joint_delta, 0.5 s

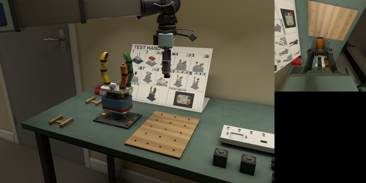R joints 44 92 161 161 0 -91 34, 616 -542 233, 1 0 -100, -98 -22 0, 20. Torso joints 706. Base. Camera -176 -850 456, 82 45 -35, 47 -88 -2

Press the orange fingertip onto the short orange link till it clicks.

R458572452452498424623480 B500500500
